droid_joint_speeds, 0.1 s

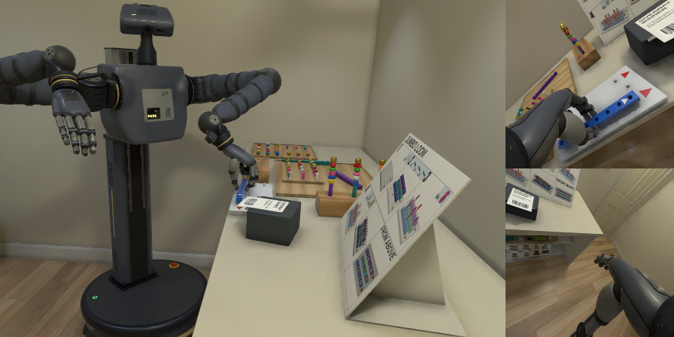R joints 67 97 -48 130 78 -77 46, 415 -400 207, 0 0 -100, 98 -18 0, 96, tips 15 -30 113, 21 123 113, 4 124 114, -13 124 110, -29 118 91. L joints 101 12 -114 105 67 -93 136, 506 53 42, 1 2 -100, -76 -65 -2, 16, tips 15 -30 125, 24 -61 126, 6 -61 126, -10 -41 64, -21 -40 58. Torso joints 605. Base. Camera 1311 -761 410, -66 70 -26, 72 69 4

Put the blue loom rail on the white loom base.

[0.00, 0.00, 0.00, 0.00, 0.00, 0.00, 0.00, 0.00, 0.000, 0.000, 0.000, 0.000, 0.000, 0.000, 0.000, 0.000, 0.000, 0.000, 0.000, 0.000, 0.000, 0.000, 0.000, 0.00, 0.04, 0.07, -0.07, 0.15, 0.02, -0.18, 0.87, 0.000, 0.000, 0.000, 0.000, 0.000, 0.000, 0.000, 0.000, 0.000, 0.000, 0.000, 0.000, 0.000, 0.000, 0.000, 0.000, 0.000, 0.000, 0.00]
